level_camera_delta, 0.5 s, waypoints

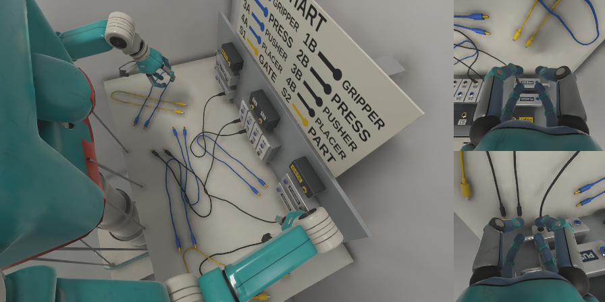R 238 661 115, 9 98 19, 47 -21 86, 27, tips 0 -21 123, 21 0 123, 0 20 123, -21 0 123. L -160 603 598, 40 90 17, -87 31 39, 31, tips 0 22 123, 22 0 123, 0 -22 123, -22 0 123. Base. Camera 764, 8 88 47, 100 -9 0

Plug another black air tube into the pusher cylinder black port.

R508588489505504502502t500500500i500500500m500502500r500500500 L500500500500500500501t500501500i500500500m500500500r500500500 B500500500
